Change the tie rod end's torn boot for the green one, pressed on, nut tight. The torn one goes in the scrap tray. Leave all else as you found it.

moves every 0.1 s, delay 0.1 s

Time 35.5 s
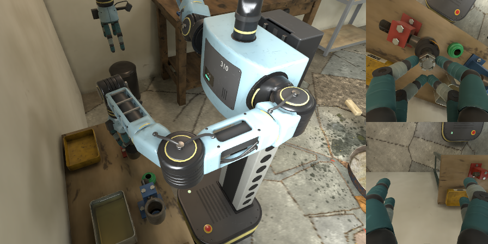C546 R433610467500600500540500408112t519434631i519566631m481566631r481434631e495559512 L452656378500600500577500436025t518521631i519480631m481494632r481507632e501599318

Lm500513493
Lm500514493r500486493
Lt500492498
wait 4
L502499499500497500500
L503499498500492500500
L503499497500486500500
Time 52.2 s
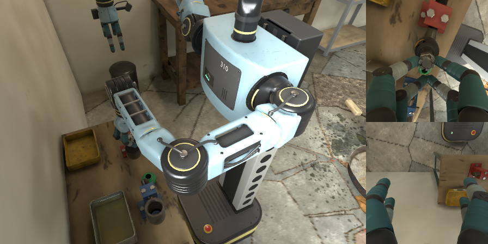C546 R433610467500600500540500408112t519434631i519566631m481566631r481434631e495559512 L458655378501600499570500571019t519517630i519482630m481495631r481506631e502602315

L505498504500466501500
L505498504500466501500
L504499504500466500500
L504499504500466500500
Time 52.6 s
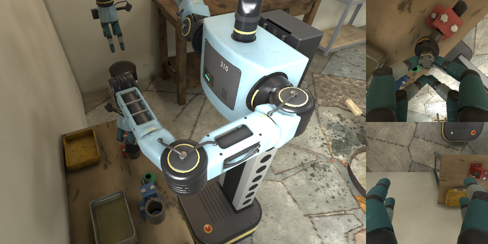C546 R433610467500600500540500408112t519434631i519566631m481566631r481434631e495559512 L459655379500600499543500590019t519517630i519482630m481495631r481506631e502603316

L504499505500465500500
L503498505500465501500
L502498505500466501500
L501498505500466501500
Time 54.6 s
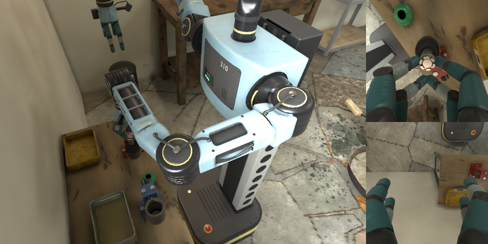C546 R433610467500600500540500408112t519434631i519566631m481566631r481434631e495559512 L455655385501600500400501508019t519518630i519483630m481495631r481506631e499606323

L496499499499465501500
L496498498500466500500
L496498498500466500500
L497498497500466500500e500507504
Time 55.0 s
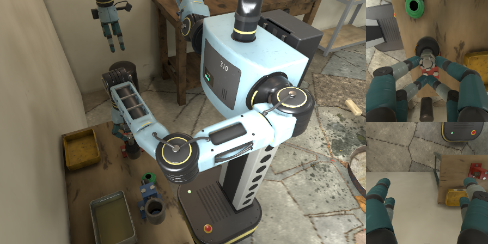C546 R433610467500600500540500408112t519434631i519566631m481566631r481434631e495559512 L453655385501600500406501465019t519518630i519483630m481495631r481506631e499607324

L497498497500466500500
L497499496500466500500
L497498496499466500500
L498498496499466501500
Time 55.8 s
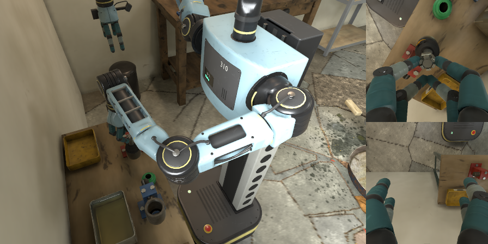C546 R433610466500600500540500408112t519434631i519566631m481566631r481434631e495559512 L451655383500600500457500410018t519518630i519483630m481495631r481506631e500610325

L501498494500465500500
L502498494500466500500
L502498495500467500500
L502498495500470500500
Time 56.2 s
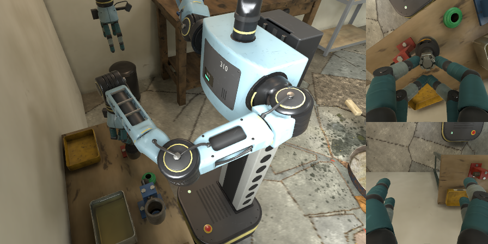C546 R433610467500600500540500408112t519434631i519566631m481566631r481434631e495559512 L450655381500600500490500401018t519518630i519483630m481495631r481506631e500611324

L502498496500473500500
L502498497500479500500
L502498497500484500500
hold
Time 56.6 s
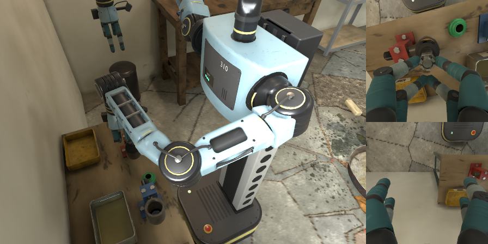C546 R433610466500600500540500408112t519434631i519566631m481566631r481434631e495559512 L450655380500600500521500402018t519518630i519483630m481495631r481506631e501612323

L502498499500495500500
hold
hold
hold
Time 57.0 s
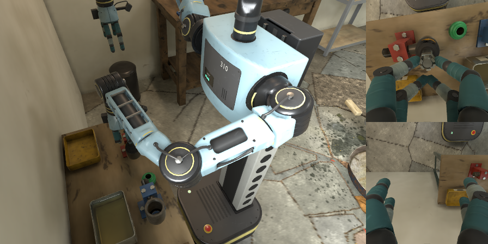C546 R433610467500600500540500408112t519434631i519566631m481566631r481434631e495559512 L450655380500600500525500403019t519518630i519483630m481495631r481506631e501612323

Lt500490498i500516494m500517491r500482491
Lt500497499i500505498m500506497r500494497
Lt500501500i500499500m500499500r500501500
Lt500503500i500497500m500497500r500503500
Lt500505500i500495500m500495500r500505500
Lt500513500i500487500m500479499r500520499
L501500499t500511501i500491501m500480500
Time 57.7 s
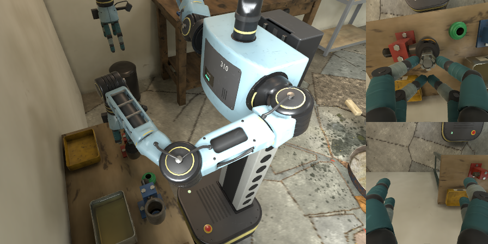C546 R433610467500600500540500408112t519434631i519566631m481566631r481434631e495559512 L451655380500600500525500403025t519521630i519480631m481492631r481509632e501612323

Lt500504500i500496500
Lt500497500
Lt500496500i500501500
hold
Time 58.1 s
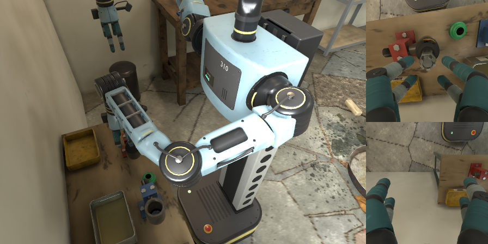C546 R433610467500600500540500408112t519434631i519566631m481566631r481434631e495559512 L450655380500600500525500403041t519530631i519472631m481473631r481527631e501612323

hold
hold
L501499501500507500500
L501499502500514500500
L501499503500524500500
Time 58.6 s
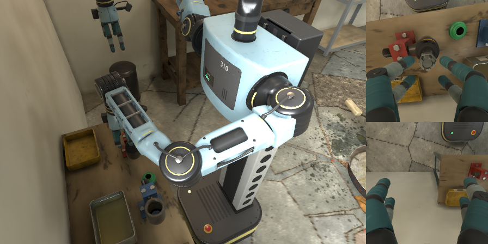C546 R433610467500600500540500408112t519434631i519566631m481566631r481434631e495559512 L450655380500600500523500403038t519527631i519473631m481472631r481528631e501612323

L502499505500534500500
L502499507500544500500
L503499508500553500500
L504500508500558500500
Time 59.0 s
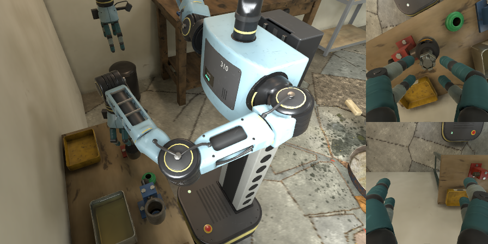C546 R433610467500600500540500408112t519434631i519566631m481566631r481434631e495559512 L451655382501600500482500402038t519527631i519473631m481472631r481528631e500610324

L506500507500561500500
L508500506500562500500
L509500506501562500500
L510499505501562500500
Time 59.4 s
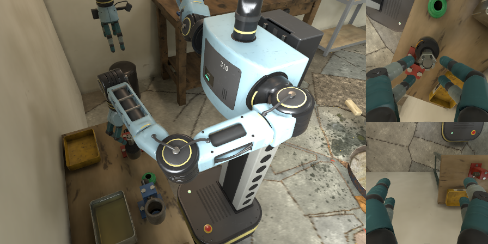C546 R433610467500600500540500408112t519434631i519566631m481566631r481434631e495559512 L452655384501600499430500428038t519527631i519473631m481472631r481528631e499608325

L511499504501562500500
L512499501500562500500
L512499500500562500500
L511499498500562500500
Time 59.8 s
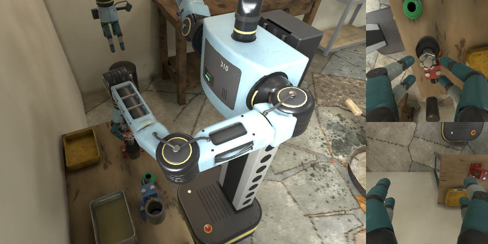C546 R433610467500600500540500408112t519434631i519566631m481566631r481434631e495559512 L455655385500600500400500499038t519527631i519473631m481472631r481528631e499606323

L511500497500563500500
L510500494501563500500
L509500492500562500500
L508499491500562500500
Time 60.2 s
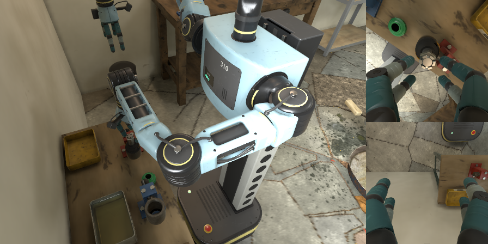C546 R433610467500600500540500408112t519434631i519566631m481566631r481434631e495559512 L458655385500600500418500557038t519527631i519473631m481472631r481528631e500605321

L506499491500562500500e504498491
L505499491500562500500e504500492
L503499490500562499500
L502499490500562499500
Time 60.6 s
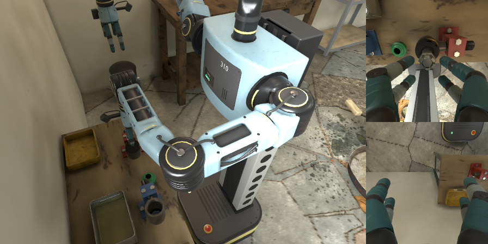C546 R433610467500600500540500408112t519434631i519566631m481566631r481434631e495559512 L459655382500600500474500596038t519527631i519473631m481472631r481528631e501604318

L500500490500562500500
L498500490501562500500
L496499491500562500500
L495499492500563500500
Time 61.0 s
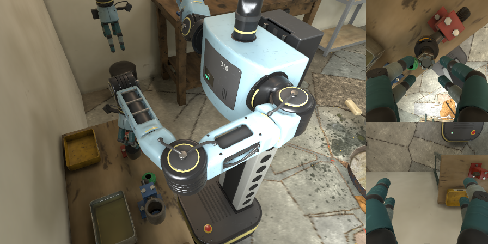C546 R433610467500600500540500408112t519434631i519566631m481566631r481434631e495559512 L459655379500600500542500591038t519527631i519473631m481472631r481528631e502602316

L494499494500563500500
L493500495500563500500
L492500496500562500500
L492500497500562500500
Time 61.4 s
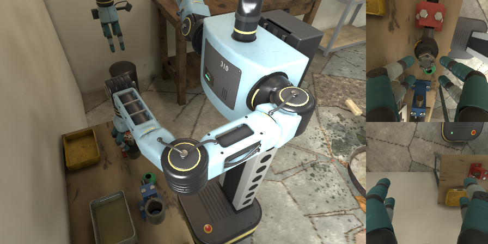C546 R433610467500600500540500408112t519434631i519566631m481566631r481434631e495559512 L457655377500600500591500542038t519527631i519473631m481472631r481528631e502601315

L491500499500561500500
L492500500501556500500
L493499501501549500500
L496499502500538500500
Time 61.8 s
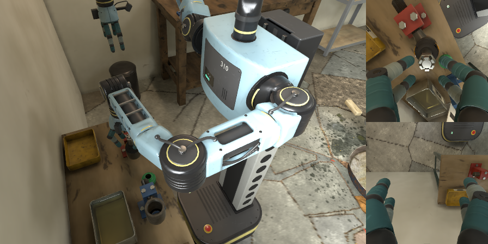C546 R433610467500600500540500408112t519434631i519566631m481566631r481434631e495559512 L454655377500600500597500476038t519527631i519473631m481472631r481528631e501600316

L497499502500529500500
L499499501500518500500
hold
hold
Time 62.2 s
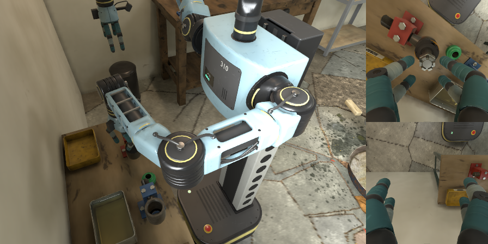C546 R433610467500600500540500408112t519434631i519566631m481566631r481434631e495559512 L452655377501600500581499441038t519527631i519473631m481472631r481528631e501599318

hold
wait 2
Lt500496500i500505500m500506499r500495500
hold
Lt500496500i500505500m500505500
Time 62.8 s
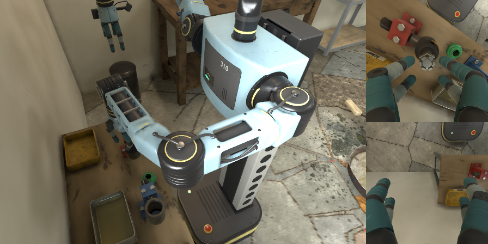C546 R433610467500600500540500408112t519434631i519566631m481566631r481434631e495559512 L452655377501600500580499440034t519525631i519475631m481475631r481526631e501599318

Lt500496500i500505500m500505500r500496500
Lt500496500i500505500m500504500r500496500
Lt500496500i500505500m500505500r500496500
Lt500501500i500499500m500505500r500496500
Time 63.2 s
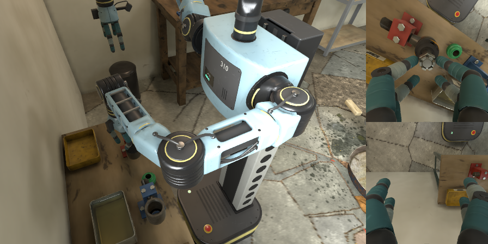C546 R433610467500600500540500408112t519434631i519566631m481566631r481434631e495559512 L452655377501600500580499440025t519521631i519479631m481481631r481521631e501599318

Lt500501500i500499500r500496500
Lm500505500r500496500
Lm500505500r500496500
Lr500496500
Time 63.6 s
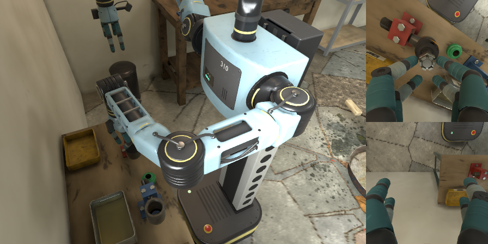C546 R433610467500600500540500408112t519434631i519566631m481566631r481434631e495559512 L452655377501600500580499440027t519522631i519478631m481485631r481517631e501599318

Lm500505500r500496500
Lm500505500r500501500
hold
Lm500505500
